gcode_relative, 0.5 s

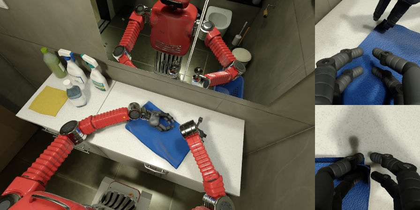R 626 -371 38, 30 -34 -89, -26 -93 27, 9, tips 18 -13 146, 18 12 147, -18 13 147, -18 -14 147. L 641 -205 42, 17 -86 -48, -98 -19 0, 13, tips 18 15 146, 18 -15 147, -18 -14 147, -18 15 147. Camera 257 -206 922, 48 11 -87, 32 -95 5

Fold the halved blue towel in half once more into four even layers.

T1 G91 G1 X-0.8 Y-6.6 Z0.4 A-2.9 B0.8 C0.0 S11.3
T1 M100 (thumb) 0.0 -2.3 0.0
T1 M100 (index) 0.0 2.2 0.0
T1 M100 (middle) 0.0 1.1 0.0
T1 M100 (ring) 0.0 -2.5 0.1
T2 M100 (middle) 0.0 -1.3 0.0
